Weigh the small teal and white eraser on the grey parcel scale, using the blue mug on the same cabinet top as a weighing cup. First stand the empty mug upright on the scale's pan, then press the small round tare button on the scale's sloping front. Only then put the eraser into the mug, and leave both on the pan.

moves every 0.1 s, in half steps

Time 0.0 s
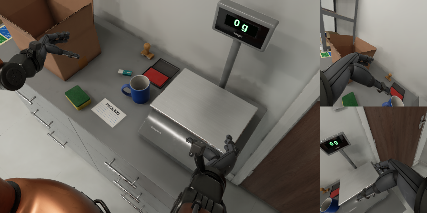C556 R532631316477546585596523514081t513490603i518589604m503590605r489590602e494548230 L436631393580542543547503412080t513510603i518411604m503411605r489410602e384549326

hold
Lt500501500i500498500
Lt500507497i500492496m500495498r500498499
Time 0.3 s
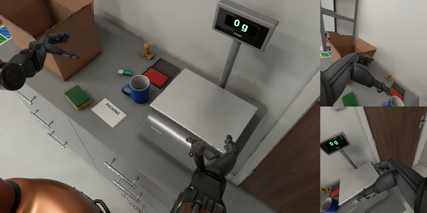C556 R532631316477546585596523514081t513490603i518589604m503590605r489590602e494548230 L436631393580542543547503412080t513511603i518410604m503410605r489410602e384549326

Lt500513493i500486492m500490494r500492496
Lt499517489i500481487m500483488r500488493
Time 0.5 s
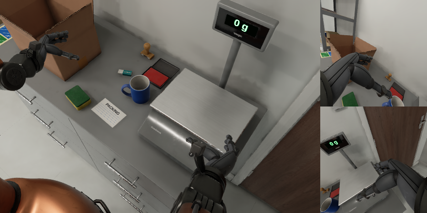C556 R532631316477546585596523514081t513490603i518589604m503590605r489590602e494548230 L436631393580542543547503412080t513517601i518406602m503406603r489407601e384549326

Lt500514489i500485490m500487491r500483488
Li500491492m500491493
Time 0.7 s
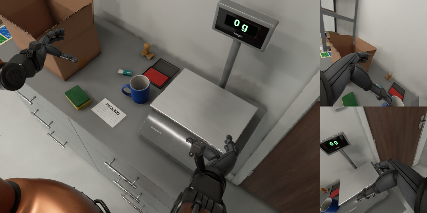C556 R532631316477546586596523514081t513490603i518589604m503590605r489590602e494548230 L436631393580542543547503412080t512529592i518392593m503394595r489394593e384549326

Li500496495m500494495r500492493
Lt500502498m500496497
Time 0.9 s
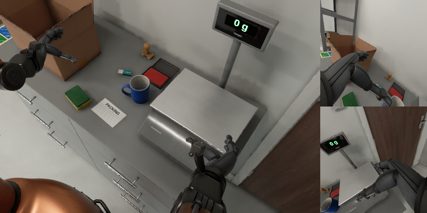C556 R532631316477546586596523514081t513490603i518589604m503590605r489590602e494548230 L436631393580542543547503412080t513530590i518390590m503391592r489390589e384549326

Lt500501499i500501500m500500501r500501500
L506506506500502500500t500495504i500505504m500505504r500505504
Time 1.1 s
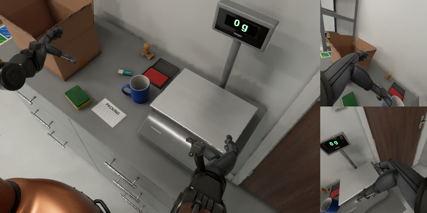C556 R532631316477546586596523514081t513490603i518589604m503590605r489590602e494548230 L436631393580542543547503412080t512531589i518391590m503390592r489391589e384549326

L516516516499504503500t500496504
L529528529498506504500t500496503i500505504m500506504r500504504
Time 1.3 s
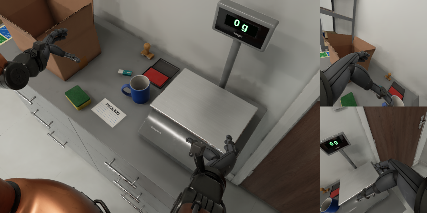C556 R532631316477546586596523514081t513490603i518589604m503590605r489590602e494548230 L439633396580543542545503411080t513527593i518395593m503394595r489394592e386549328

L539538539498508504500t500498502i500505504m500505504r500504503
L547552537498510504500
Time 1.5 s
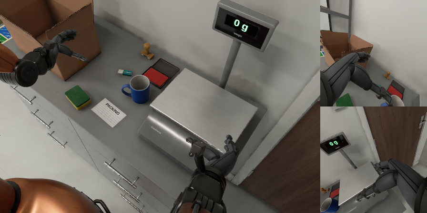C556 R532631316477546586596523514081t513490603i518589604m503590605r489590602e494548230 L442637399581544539543502410080t513526593i518397595m503397597r489396593e391552333

L553564527499514505500t500498502m500501501
L553574508498516508500t500497502r500501501
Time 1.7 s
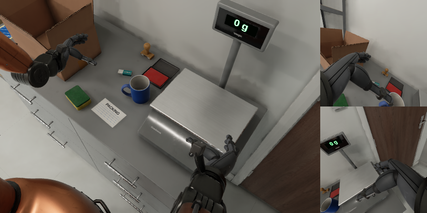C556 R532631316477546585596523514081t513490603i518589604m503590605r489590602e494548230 L449646402582547533537503407080t513525595i518399597m503398598r489397594e397557339

L551582488496518509500t500498500i500502501m500501500
L550582487495518508500t500493503i500506502m500503501
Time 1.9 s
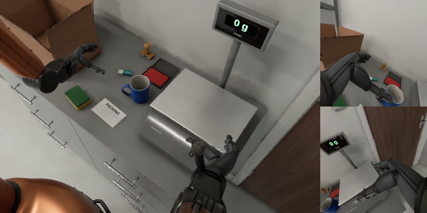C556 R532631316477546585596523514081t513490603i518589604m503590605r489590602e494548230 L455655401582550527530502405080t513523596i518400597m503399598r489398595e403562345

L549576501497516506500t500499500i500501500m500501500
L548572511497516506500i500498499m500499500
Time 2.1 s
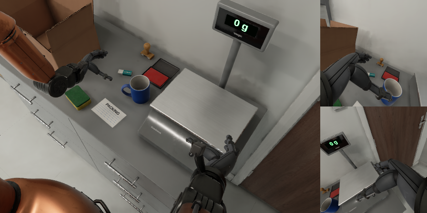C556 R532631316477546586596523514081t513490603i518589604m503590605r489590602e494548230 L460663401582552521524502403080t512520597i518402598m503400598r489398595e409568349

L545564513497514506500
L537554511497510506500e536540518
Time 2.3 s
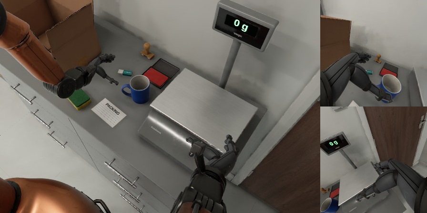C556 R532631316477546585596523514081t513490603i518589604m503590605r489590602e494548230 L465670403582555517519501402080t512522596i518400597m503399598r489398595e413574353

R499498498 L532544507499510505500i500499500e533536513
L525536504498508504500
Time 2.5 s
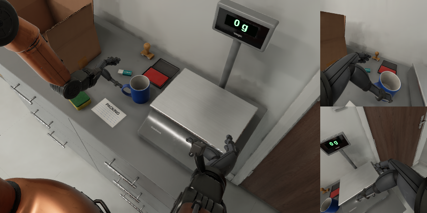C556 R532631316477546586596523514081t513490603i518589604m503590605r489590602e494548230 L468674403582556513516500401080t512522596i518399597m503398598r489398595e416578354

L523530503499506503500
L515518503499504503500
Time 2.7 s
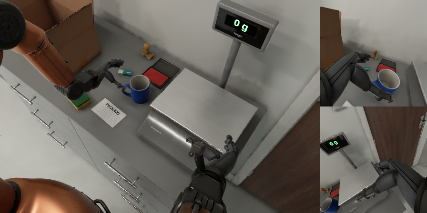C556 R532631316477546585596523514081t513490603i518589604m503590605r489590602e494548229 L470678404581557511514500401080t512522596i518399597m503398598r489398595e418581356

hold
L500500500
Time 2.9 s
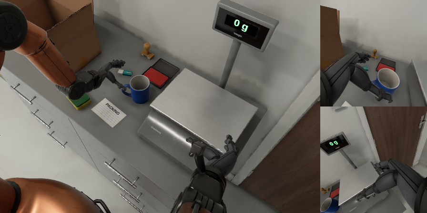C556 R532631316477546585596523514081t513490603i518589604m503590605r489590602e494548230 L471678404581557511513500401080t512521596i518399597m503398598r489398595e419582356

hold
L500500500t500501500i500501500m500501500r500501501
L510510501t500500501
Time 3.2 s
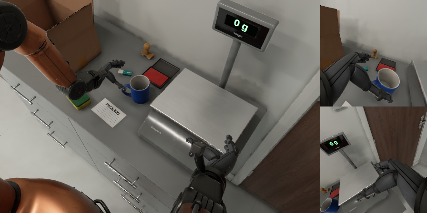C556 R532631316477546585596523514081t513490603i518589604m503590605r489590602e494548230 L471678404581557511514500401080t512522596i518399597m503399598r489398595e419582356

L526528501
L537540499
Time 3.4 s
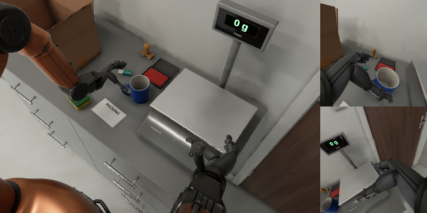C556 R532631316477546586596523514081t513490603i518589604m503590605r489590602e494548230 L473681404581557511514500401080t512522597i518400597m503399598r490399596e421585357

L541544499
L539540500
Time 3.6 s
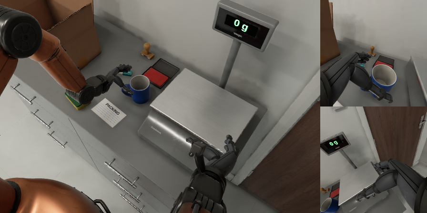C556 R532631316477546585596523514081t513490603i518589604m503590605r489590602e494548230 L478686404581557511513500401080t512522597i518400597m503399598r490399596e425590357

L536534502
L529526502
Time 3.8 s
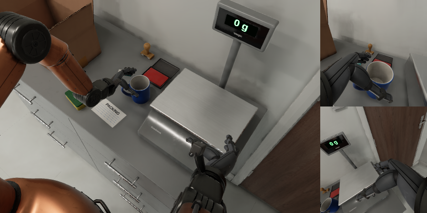C556 R532631316477546585596523514081t513490603i518589604m503590605r489590602e494548230 L482689404581557511513500401080t512522597i518400597m503399598r490399596e428594358

L519518500
L512510500
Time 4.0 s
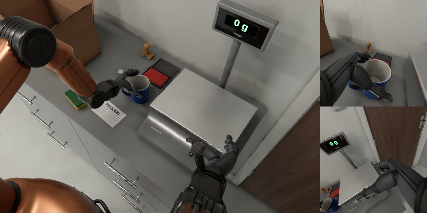C556 R532631316477546585596523514081t513490603i518589604m503590605r489590602e494548230 L484692405581557511514500401080t512522597i518400597m503399598r490399596e429596358

L504504500
hold
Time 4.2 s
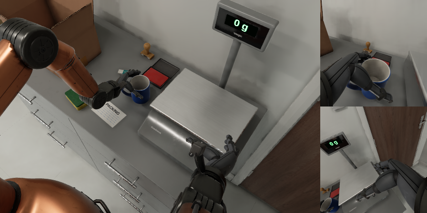C556 R532631316477546585596523514081t513490603i518589604m503590605r489590602e494548230 L485692405581557511514500401080t512522597i518400597m503399598r490399596e430597358

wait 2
L500500500
Lt500497502i500503503m500504503r500506504
Lt500495503
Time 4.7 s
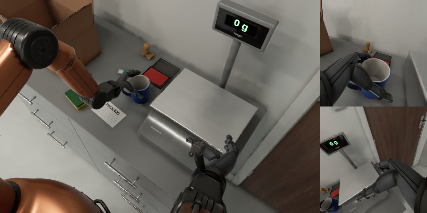C556 R532631316477546585596523514081t513490603i518589604m503590605r489590602e494548230 L485692405581557511514500401080t512521598i518400598m503400599r490400597e430597358

Li500505503m500504503r500506504
Li500508504m500505503r500507503
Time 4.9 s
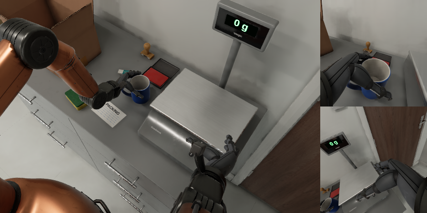C556 R532631316477546585596523514081t513490603i518589604m503590605r489590602e494548230 L485692405581557511514500401080t512518600i518403600m503403601r490405600e430597358

Lt501498501i500507504m500505503r500507502
Li500505503m500505503r500506501
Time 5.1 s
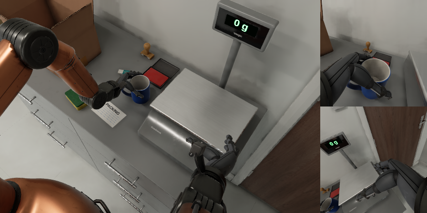C556 R532631316477546585596523514081t513490603i518589604m503590605r489590602e494548230 L485692405581557511514500401080t512517600i518407603m503406603r490409601e430597358

Lt500503498i500504502m500505502r500504501
Li500501500m500505501r500506500
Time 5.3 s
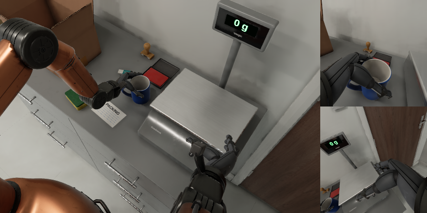C556 R532631316477546585596523514081t513490603i518589604m503590605r489590602e494548230 L484692405581557511514500401080t513517600i518409603m503409605r490412602e430597358

Lm500505501r500506500
Lm500505500r500505500
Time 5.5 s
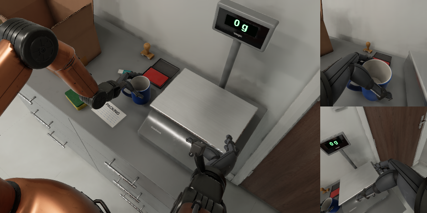C556 R532631316477546585596523514081t513490603i518589604m503590605r489590602e494548230 L484692405581557511514500401080t513519599i518411604m503413605r490417602e430597358

Lm500505500r500506500
Lm500505500r500506500
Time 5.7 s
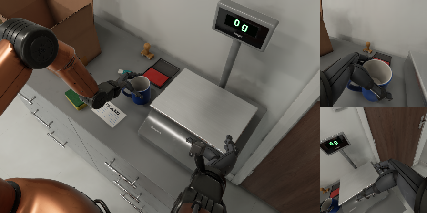C556 R532631316477546585596523514081t513490603i518589604m503590605r489590602e494548230 L484692405581557511514500401080t512519598i518411604m503415605r490418602e430597358

Lm500505500r500505500
Lm500505500r500506500
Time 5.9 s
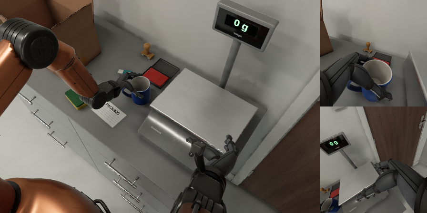C556 R532631316477546585596523514081t513490603i518589604m503590605r489590602e494548230 L484692405581557511514500401080t512519598i518412604m503419605r490423602e430597358

Lm500505500r500500501
Lm500505500r500499500
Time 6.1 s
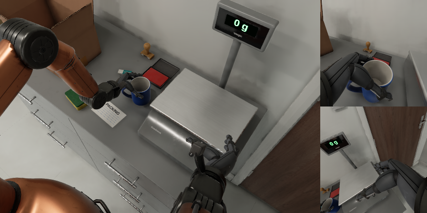C556 R532631316477546585596523514081t513490603i518589604m503590605r489590602e494548230 L485692405581557511514500401080t512519598i518412605m504422605r490424602e430597358

Lm500505500
Li500498499m499500500
Lt500491503i500506502m500502500r500501500
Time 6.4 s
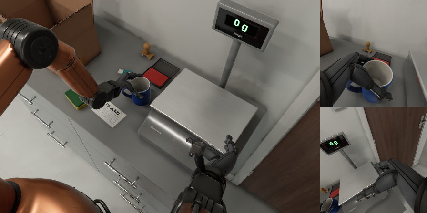C556 R532631316477546585596523514081t513490603i518589604m503590605r489590602e494548230 L485692405581557511514500401080t512519598i518412605m503424605r490423602e430597358

Lt501478506i500513503m500506499r500504500
Lt501467506i499520503m500511499r500505500
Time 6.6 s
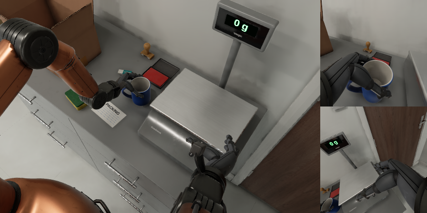C556 R532631316477546586596523514081t513490603i518589604m503590605r489590602e494548230 L485692404581557511513500401078t513512601i518417606m503424605r490424602e430597358

Lt501471503i499519502m500513498r500502500
Lt498471502i499522501m501518497r500507500
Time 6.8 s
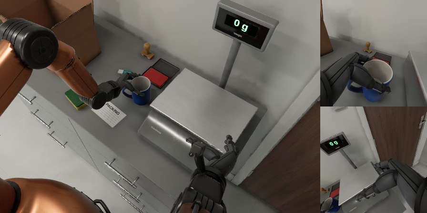C556 R532631316477546586596523514081t513490603i518589604m503590605r489590602e494548229 L485692404581557511514500401075t515508603i517418606m503423605r489424602e430597358

Lt497472501
Lm501519497
Lt496472501i500518501r501507500
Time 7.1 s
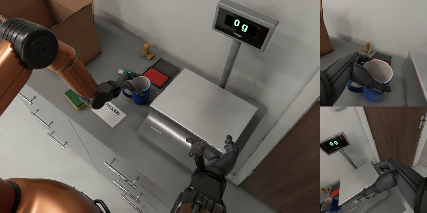C556 R532631316477546586596523514081t513490603i518589604m503590605r489590602e494548230 L484692405581557511514500401073t515508603i518421606m503423605r489424602e430597358

hold
L500496500
L500486500t495473501
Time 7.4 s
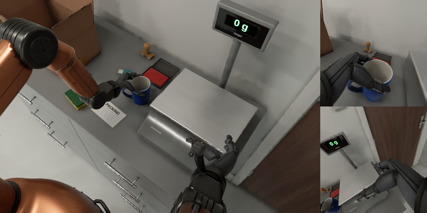C556 R532631316477546585596523514081t513490603i518589604m503590605r489590602e494548230 L484692405581558511514500401073t514508603i518421606m503423605r489424602e430597357

L500472500
L500456500
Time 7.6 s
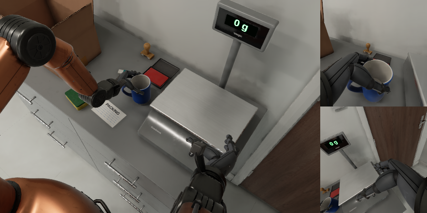C556 R532631316477546585596523514081t513490603i518589604m503590605r489590602e494548230 L484690405581558511514500401073t513508603i518421606m503423605r489424602e429595357

L500444500
L503434498e491448480
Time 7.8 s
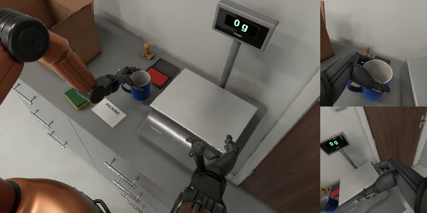C556 R532631316477546585596523514081t513490603i518589604m503590605r489590602e494548230 L485683405581557511514500401073t513508603i518421606m503423605r489424602e428590356

L508428498e492444475
L511428496t496474501
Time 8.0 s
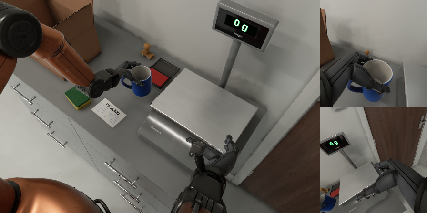C556 R532631316477546585596523514081t513490603i518589604m503590605r489590602e494547230 L486675404581557511514500401073t513508603i518421606m503423605r489424602e427584353

L509432495
L510440494
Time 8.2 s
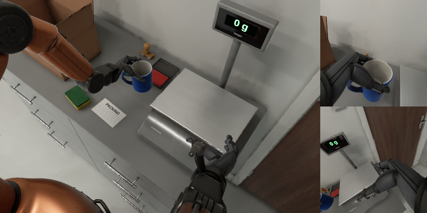C556 R532631316477546585596523514081t513490603i518589604m503590605r489590602e494547230 L487670404581557511514500401073t513508603i518421606m503423605r489424602e425578350

L512446493
L509456492t496475501i499518501r501508500
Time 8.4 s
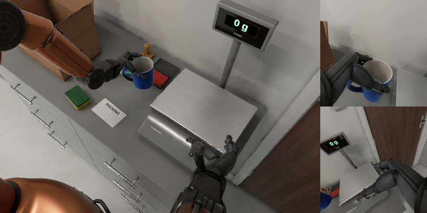C556 R532631316477546585596523514081t513490603i518589604m503590605r489590602e494547230 L488663403581557511514500401073t513508603i518421606m503423605r489424602e424574348

L508464493
L502480496
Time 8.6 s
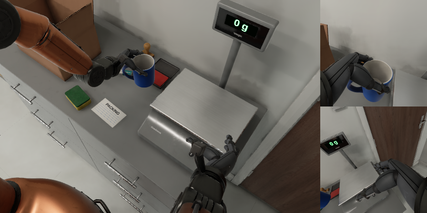C556 R532631316477546585596523514081t513490603i518589604m503590605r489590602e494547230 L489660403581557511514500401073t513508603i518421606m503423605r489424602e423571346

hold
L500498500
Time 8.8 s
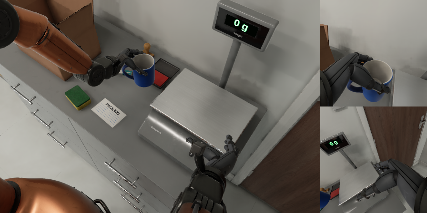C556 R532631316477546585596523514081t513490603i518589604m503590605r489590602e494547230 L489660402581557511514500401073t513508603i518421606m503423605r489424602e423571346

Lt495476501
hold
hold
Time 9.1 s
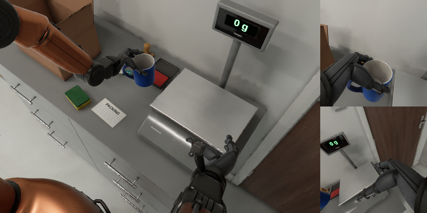C556 R532631316477546585596523514081t513490603i518589604m503590605r489590602e494547230 L489660403581557511514500401073t512508603i518421606m503423605r489424602e423571346

L509496492
L526496480
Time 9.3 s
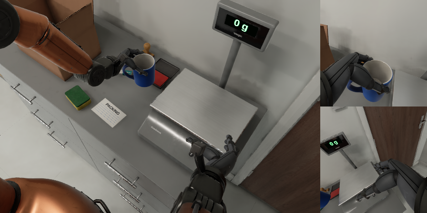C556 R532631316477546585596523514081t513490603i518589604m503590605r489590602e494547230 L490660402581557511514500401073t512508603i518421606m503423605r489424602e424571345

L544494469
L559490463
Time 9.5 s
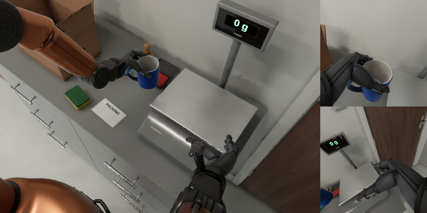C556 R532631316477546585596523514081t513490603i518589604m503590605r489590602e494547230 L494659399581557511514500401073t512508603i518421606m503423605r489424602e427571343

L571488456
L579488449t496477501e557504450
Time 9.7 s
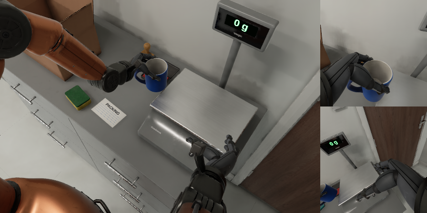C556 R532631316477546585596523514081t513490603i518589604m503590605r489590602e494547230 L502658395581557511514500401073t512508603i518421606m503423605r489424602e432571340

L579488449e557506448
L577492450
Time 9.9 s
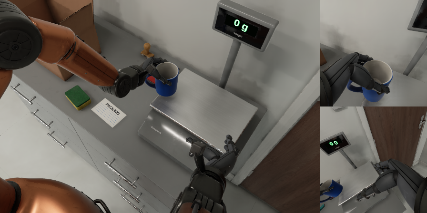C556 R532631316477546585596523514081t513490603i518589604m503590605r489590602e494548230 L511657390581557511513500401073t512508603i518421606m503423605r489424602e438572334

L571498458
L563508465
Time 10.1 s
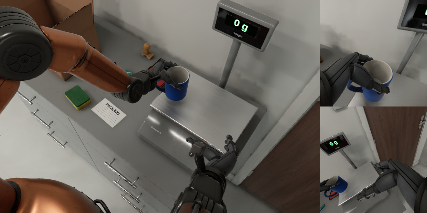C556 R532631316477546586596523514081t513490603i518589604m503590605r489590602e494548230 L519657385581557511513500401073t512508603i518421606m503423605r489424602e444573330

L553516471
L543524475t497477502m501519498
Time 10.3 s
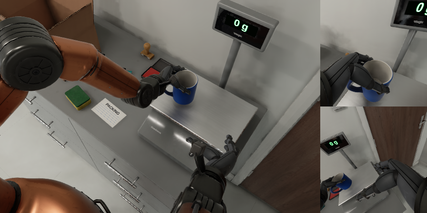C556 R532631316477546585596523514081t513490603i518589604m503590605r489590602e494548230 L525659382581557511514500401073t512508603i518421606m503423605r489424602e448576327

L529528483
L514528489
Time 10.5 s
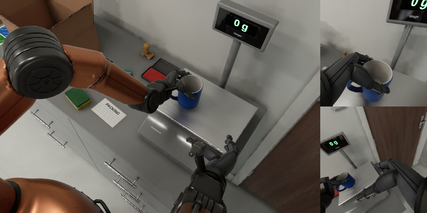C556 R532631316477546585596523514081t513490603i518589604m503590605r489590602e494548230 L528661380581558511514500401073t512508603i518421607m503423606r489424602e451579326

L506524494
L503518498
